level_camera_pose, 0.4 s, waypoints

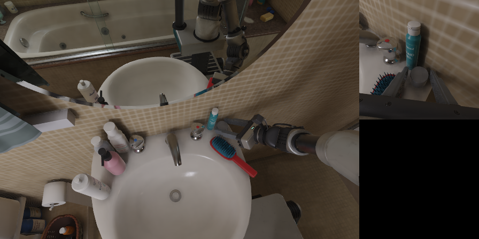R 188 688 374, -57 63 52, 68 0 74, 58. Camera 722, 0 86 51, 100 -1 0
R547672344443563552568500574058

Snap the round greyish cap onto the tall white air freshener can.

R547672344443563553568500574009
